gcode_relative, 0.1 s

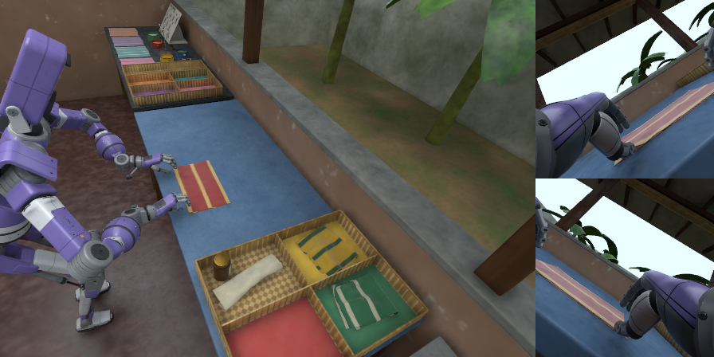R 543 -148 37, 75 13 -65, 64 12 76, 26, tips 15 26 124, 21 68 125, 4 68 125, -13 68 122. L 549 109 37, 74 -16 -65, -64 13 -76, 26, tips 15 -26 124, 21 -67 125, 4 -67 125, -13 -68 122. Base. Camera 384 -1074 1025, 40 64 -66, 89 -44 11

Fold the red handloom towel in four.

T1 G91 G1 X-0.1 Y1.4 Z5.6 A-0.4 B1.8 C0.8 S34.9
T1 M100 (thumb) 0.0 -3.3 0.0
T1 M100 (index) 0.0 4.3 0.0
T1 M100 (middle) 0.0 4.3 0.0
T1 M100 (ring) 0.0 4.3 0.0
T2 G91 G1 X0.2 Y-0.7 Z6.7 A0.6 B1.8 C1.3 S34.1
T2 M100 (thumb) 0.0 4.3 0.0
T2 M100 (index) 0.0 -4.3 0.0
T2 M100 (middle) 0.0 -4.3 0.0
T2 M100 (ring) 0.0 -4.3 0.0
